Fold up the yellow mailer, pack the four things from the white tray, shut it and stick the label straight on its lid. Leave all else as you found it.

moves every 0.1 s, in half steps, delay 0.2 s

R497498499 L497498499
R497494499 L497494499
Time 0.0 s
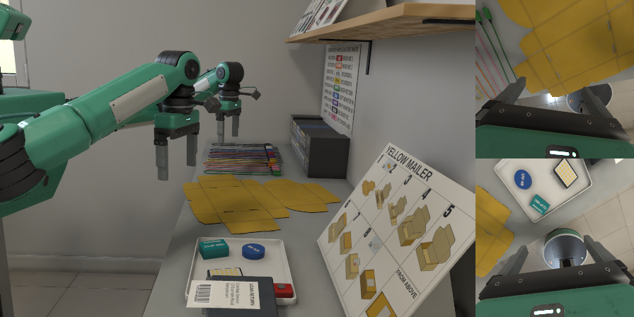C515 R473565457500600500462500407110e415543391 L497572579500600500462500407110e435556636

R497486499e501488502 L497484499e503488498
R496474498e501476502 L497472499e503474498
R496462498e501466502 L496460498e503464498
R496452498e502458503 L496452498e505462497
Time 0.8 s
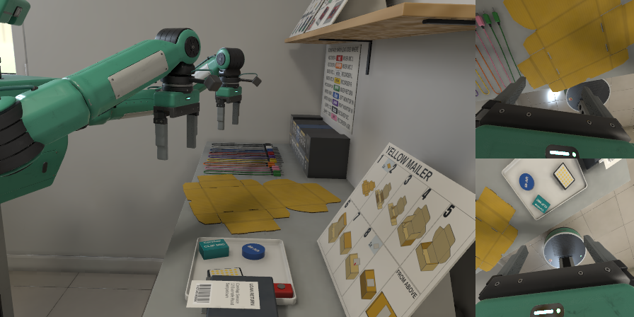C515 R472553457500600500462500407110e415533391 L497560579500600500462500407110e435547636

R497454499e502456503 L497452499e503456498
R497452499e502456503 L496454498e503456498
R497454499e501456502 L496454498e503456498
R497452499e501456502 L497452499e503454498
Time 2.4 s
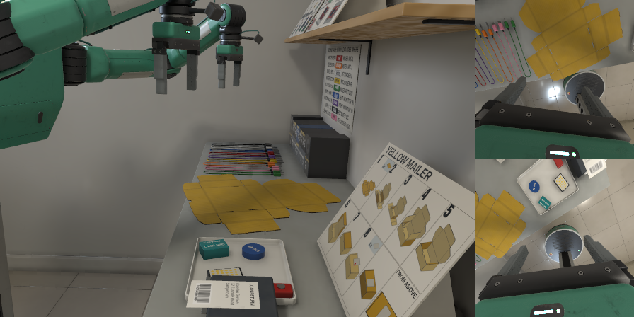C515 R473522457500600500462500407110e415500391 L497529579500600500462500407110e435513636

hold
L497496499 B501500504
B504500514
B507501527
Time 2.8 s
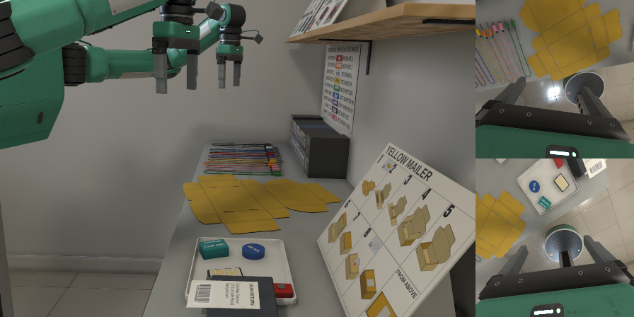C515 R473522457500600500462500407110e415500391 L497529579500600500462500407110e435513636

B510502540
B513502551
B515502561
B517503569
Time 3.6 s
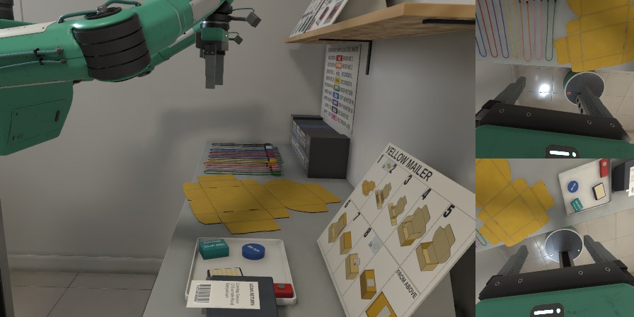C515 R491522497500600500491500400110e452500415 L479529622500600500491500400110e406513656

B518503572
B517502567
B514502558
B512502548
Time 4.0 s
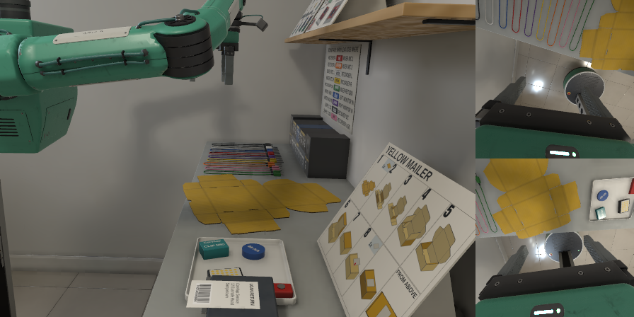C515 R496522530500600500513500401110e477500441 L457529649500600500513500401110e378513666

B509502535
B506501523
hold
hold
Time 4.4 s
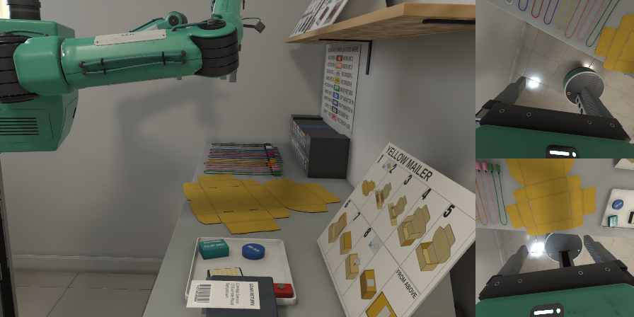C515 R496522551500600500526500404110e491500463 L441529663500600500526500404110e357513670

hold
B500500500
R493500504501500502500
R488504510506502506500
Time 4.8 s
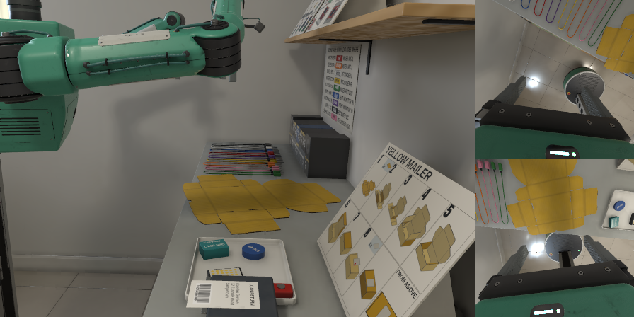C515 R496521550500600500527500404110e491500464 L441528663500600500527500404110e357513670

R480506513509504511500e501506497
R470508516512504516500e501504497
R461506525517506520500e502510499
R452506533520508525500e502512499
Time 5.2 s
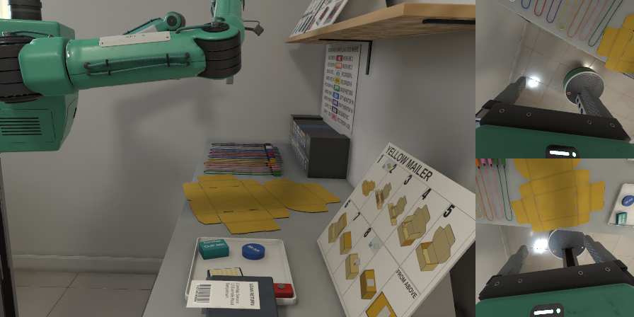C515 R493523553494600504525505403110e491501464 L441529663500600500527500404110e357513670

R444504535522512531500e502514496
R436500541522516538500e502518496
R428490543523518544500e502520496
R422480545525522551500e503522493
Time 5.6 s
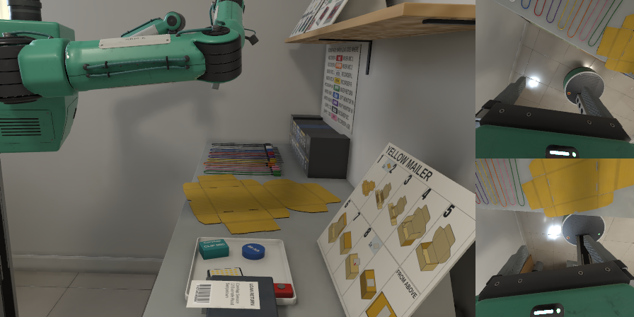C515 R483524561476595519515523404110e491502462 L441529663500600500527500404110e357513670

R420468546523526559500e503526493
R422456545521528567500e503526493
R428444543516532575500e503526489
R438432541512536582500e501530487 Le504504500
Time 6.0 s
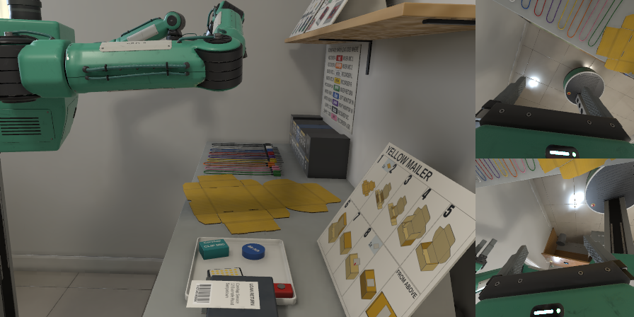C515 R467520571448575540486538409110e492506461 L441528663500600500527500404110e357513670

R452420540508538587500e503534489
R471416540502538593500e501536487
R494416539498540598500e501532490
R516426537492540600500e500538488
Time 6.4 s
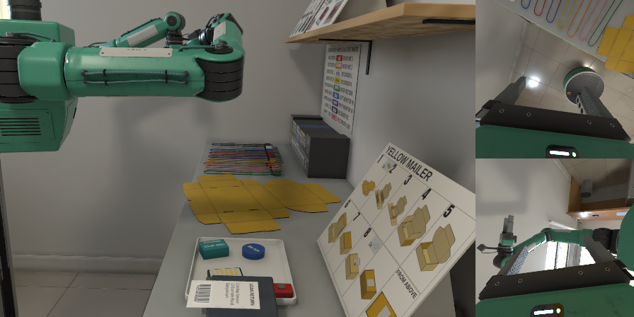C515 R455505580428534560444523420110e492512458 L441529663500600500527500404110e357513670

R537440536487540600500e499536491
R554462537483540601500e498534494
R568488537477540599500e498534489
R577514536474540597500e497534492
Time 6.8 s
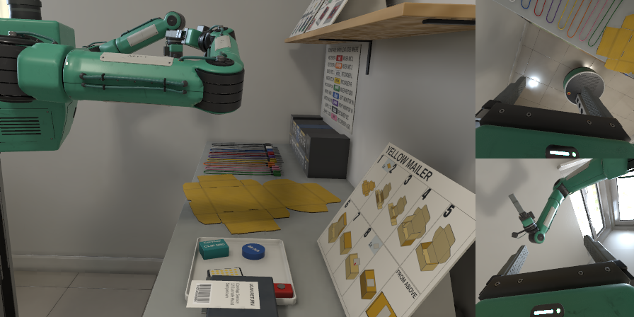C515 R462491590444487582427460444110e492519454 L441529663500600500527500404110e357512670

R581544531472540594500e497532492
R580570525467542590500
R573596515463542587500
R564616504461542584500
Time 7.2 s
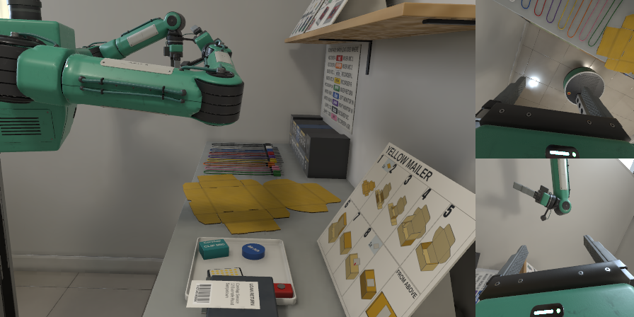C515 R477497597478479595455415471110e492523452 L441529663500600500527500404110e357513670

R551636491459542581500
R537648477455540575500e496526493
R521656463452540573500e497520495
R503656448450538567500e497516495
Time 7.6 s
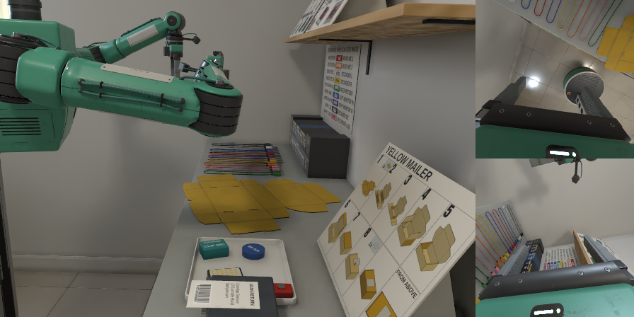C515 R490527597516512598517402509110e491531450 L441529663500600500527500404110e357513670

R488652436448538561500e497518495
R475646426448536556500
R464636416447532550500
R455620410448530545500
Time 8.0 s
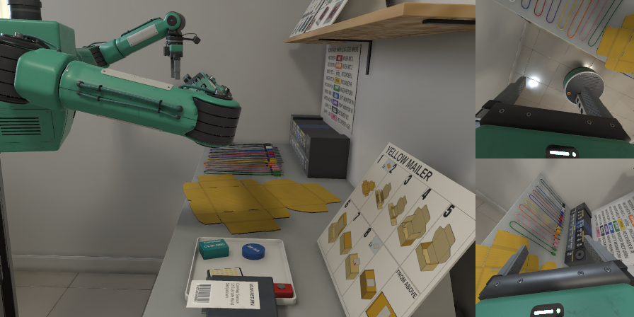C515 R490556586526550582559424528110e490534449 L441529663500600500527500404110e357513670

R450604406449528539500
R446588404450524534500e496516500
R447574405453520530500e496516500
R448560410455518526500e497512499
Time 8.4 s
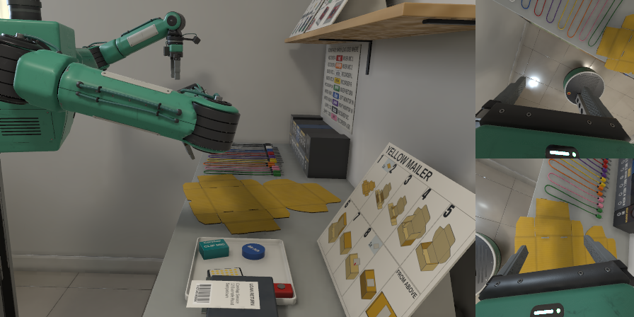C515 R480581567519583552585459534110e490537448 L441529663500600500527500404110e357513670

R454546416459514521500e497510502
R458536425463512516500e498508501
R463526434468510513500e498508501
R469516444473508510500e498508501
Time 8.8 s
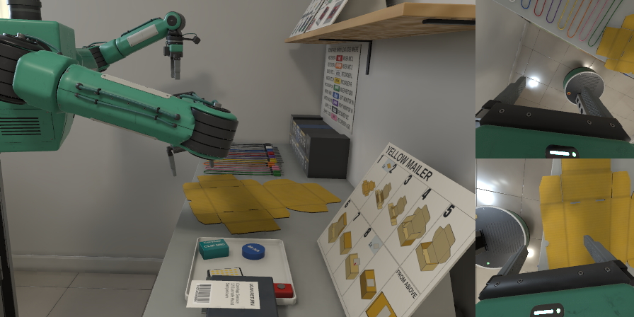C515 R470593549507597522594486532110e489540447 L441528663500600500527500404110e357513670

R476510454479506508500
R482508464484504505500
R488504477489502505500
R493500488494500502500
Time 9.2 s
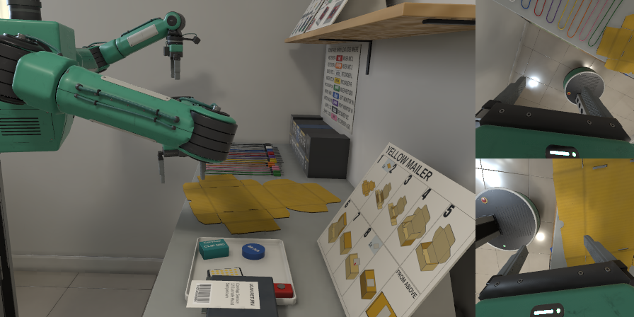C515 R464597538501600504596498528110e488542446 L441529663500600500527500404110e357513670

hold
hold
hold
hold
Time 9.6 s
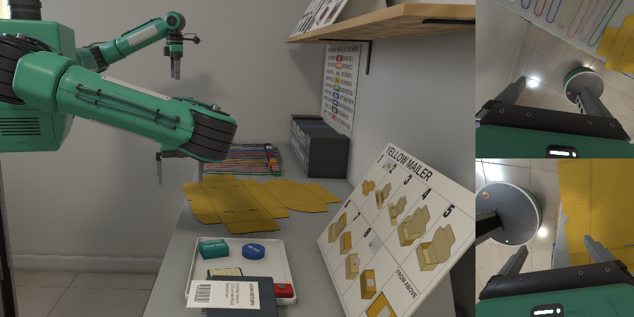C515 R463597536500600500596500527110e489541446 L441529663500600500527500404110e357513670

hold
hold
R498498497
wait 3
R499498498500500500495 L519512467498512497496
R499498498500500500487 L541528434497526495492
L554538416496534493500
R501500497500500500491 L557542410496536490495
L558546404496538490500
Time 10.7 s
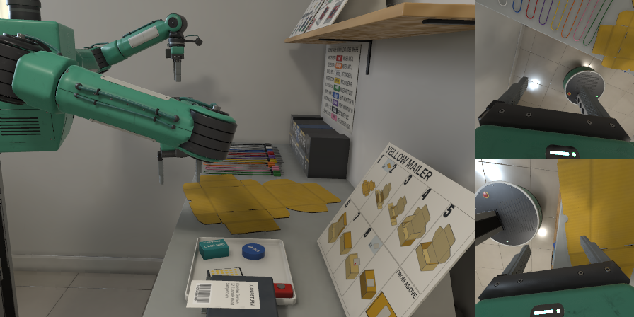C515 R463597536500600500596500527097e489541446 L445532657502600498518498402102e360514670

R497498499500500500489 L559550399495542492495
L562548395494542490500e569522490
R499498498500500500488 L562544392494542490495e570524487
R498496497 L561542391494542490500e580526480
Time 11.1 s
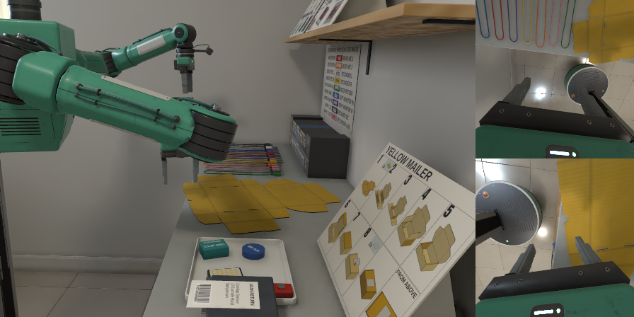C515 R463597536500600500596500527077e489541447 L458542638507600494489495401092e371518669

R500496496502500499489 L563546390494542490495e586528474
L562546392495542489500
R501498497500500500488 L560542393495542489495
L559544399494542490500
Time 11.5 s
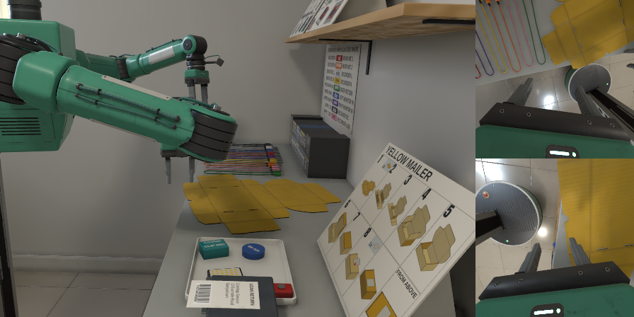C515 R463597536500600500596500527054e489541447 L472552615510599487459492409082e388523665

R499498498500500500489 L561546402494542490495
L559550399495542489500
R499498498500500500489 L559552394495542489495
L559550394494540490500
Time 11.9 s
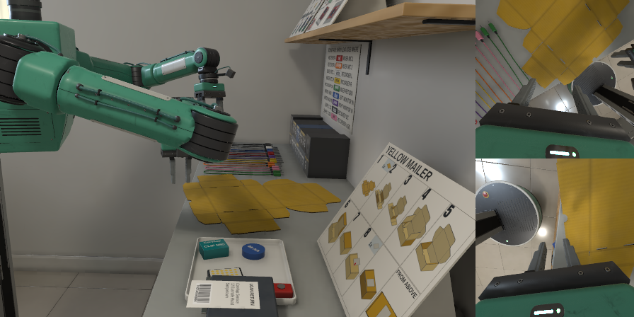C515 R463597536500600500596500527031e489541447 L485562594512597479433493426072e405531657

R498498497500500500491 L558548397495540492495e574526437
L558550397496540490500
R499498498500500500497 L559554399495538489500
L547564409496528490500
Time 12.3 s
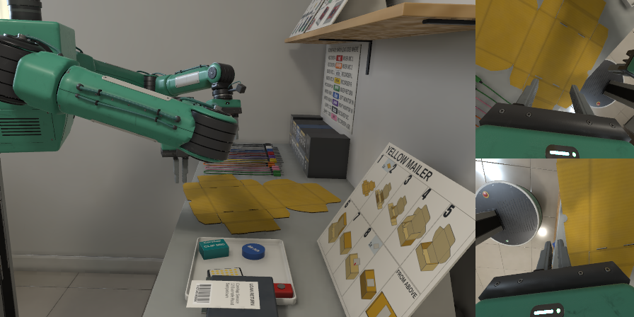C515 R463597536500600499596500527011e489541447 L498573572511595472413495450062e421538645

R497498499500500500494 L533574425498520494500
R497498499 L520568445
L512556462499504498503
L503530482
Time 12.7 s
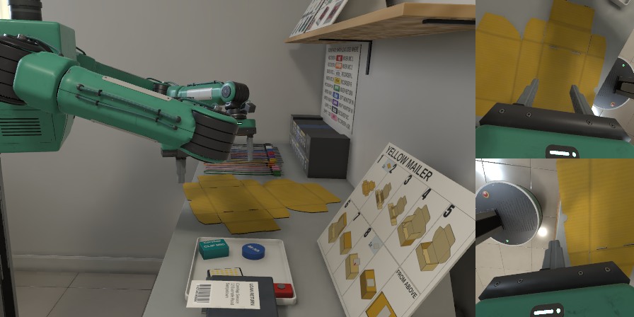C515 R463597535500600499596500527000e489541447 L508587553509594467404499471062e432545631

L500510496499500498495
L498498501
hold
R499498498
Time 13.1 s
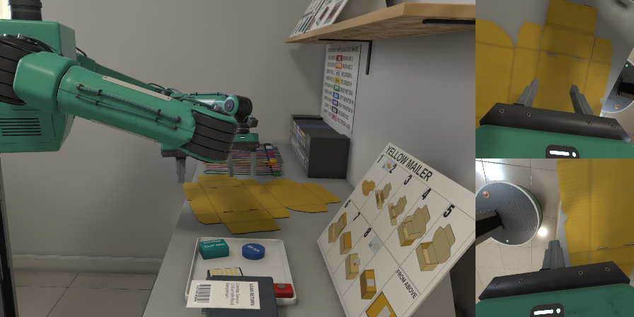C515 R463597536500600499596500527000e489541447 L510594548509594467404500473060e434549627

hold
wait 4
L497496499
hold
hold
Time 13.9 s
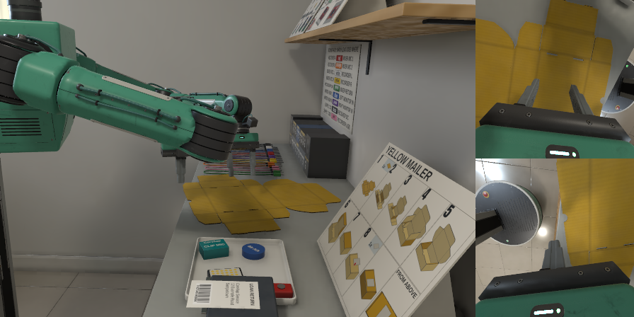C515 R463597535500600499596500527000e489541447 L510594548510594467404500473060e433549627

hold
R500514500 L499516498
R503532501 L501536497
R506544501 L502554496
R508546502 L502558496
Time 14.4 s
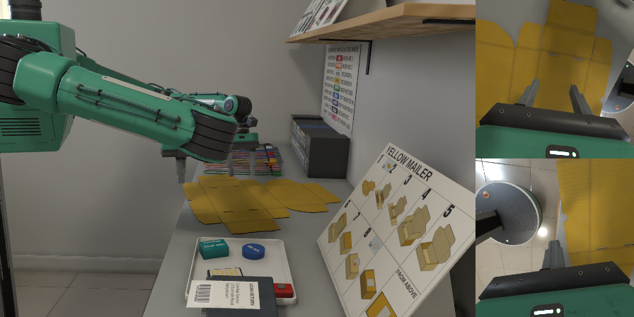C515 R463598536500600499596500527000e489542447 L510595548510594467404500473060e433549626

R507546500502502499500 L499558498e500520486
R506546498 L499550498
R503540498 L498538497
R502534499 L496530498
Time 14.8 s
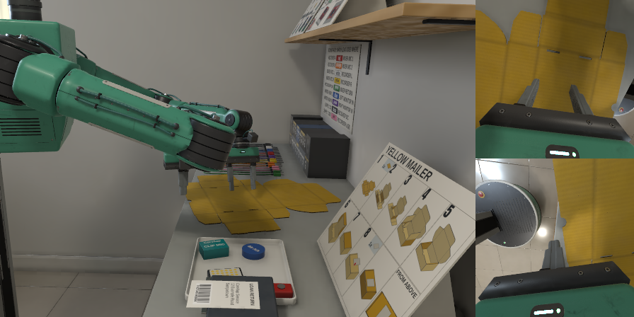C515 R465607536500600499596500527000e487546446 L510607548509594467404500473060e432554624

R500526500 L499526498
R500520500 L499524498
R500510500 L497518499
hold
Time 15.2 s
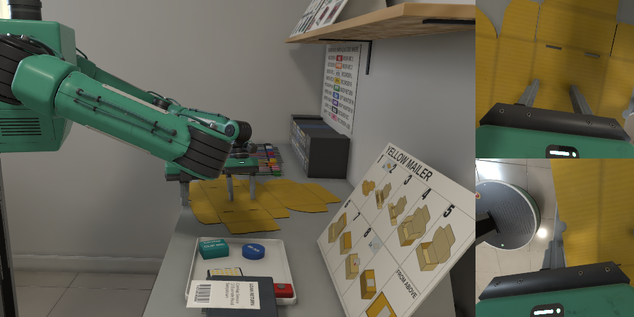C515 R466615536500600500596500526000e485550446 L510614547510594466404500473060e432557623

hold
R507502500
R513500501
R521500503
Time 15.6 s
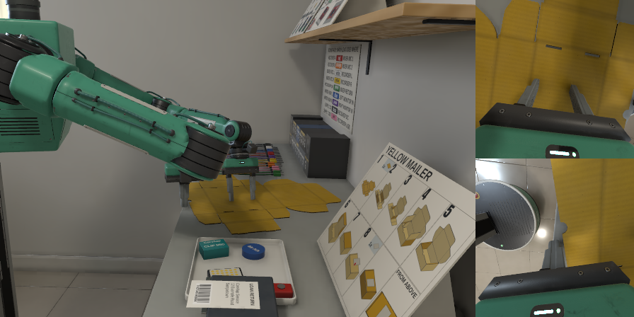C515 R466616536500600500596500527000e485551446 L510614547510594466404500473060e432557623

R520498506
R515492505504500488500
R515486505508500471500 L496520498
R514482503511500458500
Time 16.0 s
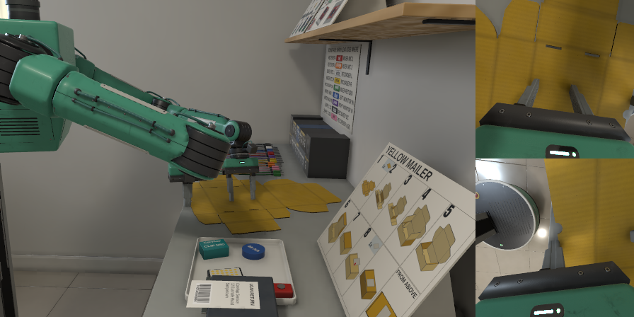C515 R468616537500600500596500527000e485550446 L511614547510594466404500473059e432557623

R514478503515500448500
R518476503519500443500
R522474505520500442500
R528476506519500448500e503494508
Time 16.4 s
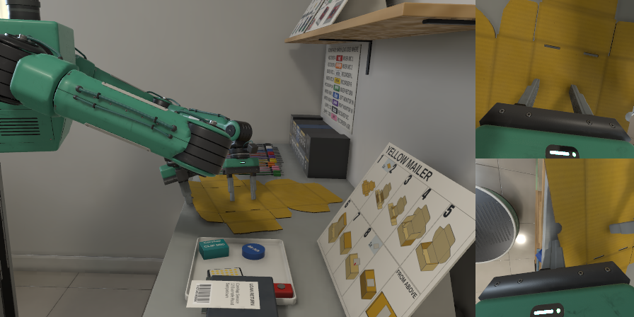C515 R470612537535593510590464525000e486549446 L511614547510594466404500473059e432557622

R532478506517498456500
R540476508515496472500
R548476508513494487500
R556476510511492498500
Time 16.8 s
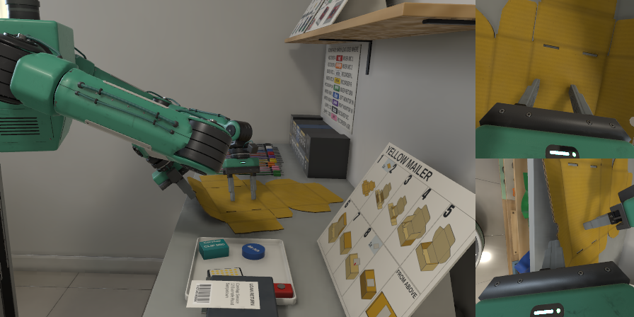C515 R473608538558578521576438521000e486548448 L511614547510594466404501473058e432557622

R557478511509492504500
R552480512510492505500
R551486510510492505500e505474466
R548496508509492504500
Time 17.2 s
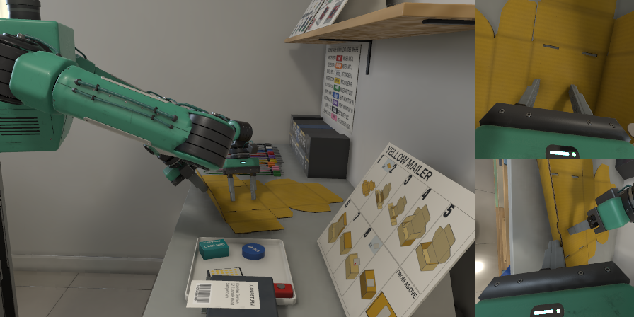C515 R483603540557576530574436521000e487544441 L511614547510594466404500473058e432557622

R544502506508494502500
R536508505506496498500
R531510504505498497500
R523510502502498496500
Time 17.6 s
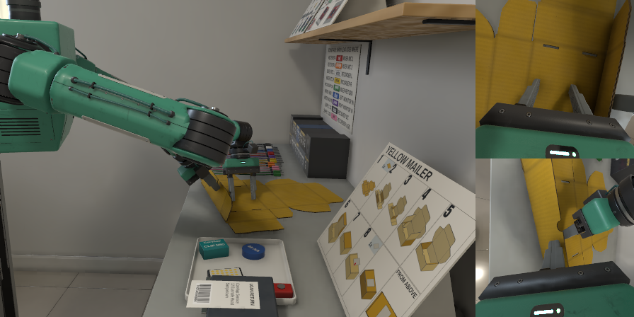C515 R491603542553576538575437521000e488540435 L511614547510594466404500473058e432557623

R517508501501500494500
R512506500
R506500498500502500500
R491492494498502508500
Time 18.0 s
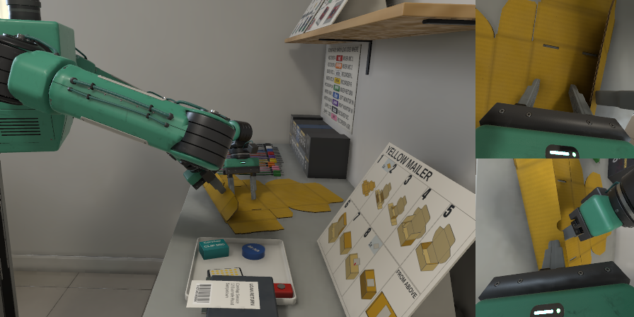C515 R495606543554574541573435521000e487542434 L511614547510594466404501473058e432557623

R475484487495502518500
R461482475491500527500
R454484461491500534500e503466472
R451496437488502538500
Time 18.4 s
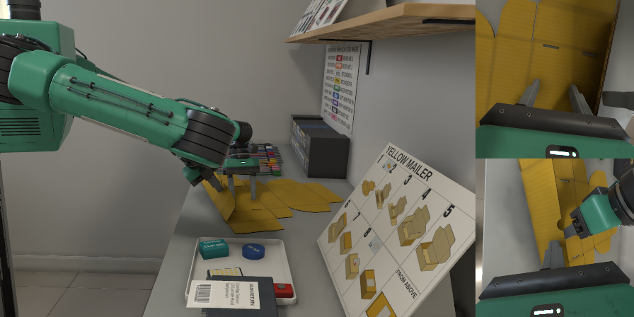C515 R492604542548579538579442522000e488540433 L511614547510594466404500473058e432557623

R454508416484504538500
R467514398480502543500
R479512392479502549500
R491506404482502547500
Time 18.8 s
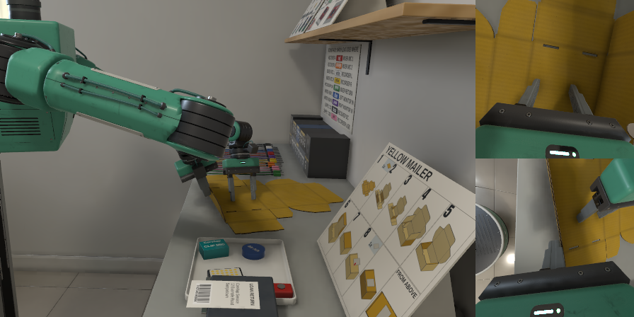C515 R483604528525592529591467525000e487535424 L511614547510594466404500473058e432557623

R498504426484500538500
R501502457491500523500
R499498487496500509500
R497498499
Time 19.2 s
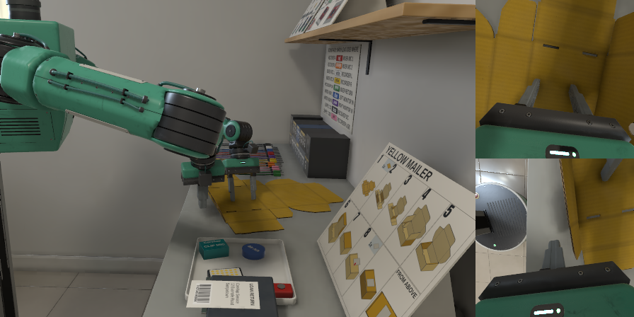C515 R482606509497598517596498527000e483530410 L511614547510594466404500473058e432557623

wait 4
R500500500
hold
R498500501
R498500501
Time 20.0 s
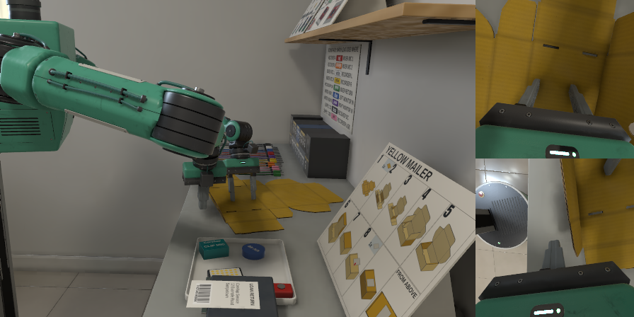C515 R482606509495598517596500526000e483530409 L511614547510594466404500473058e432557623

hold
R517500501e504492507
R552500503
R573500506
R567500510
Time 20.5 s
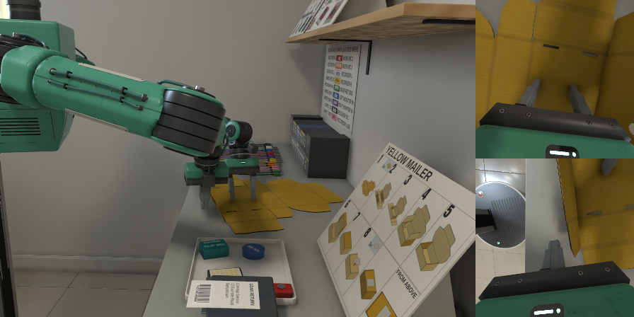C515 R484606509495598517596500527000e483529410 L511614547510594466404501473058e432557623

R555502513
R547500518
R539500525
R534500531499500498500
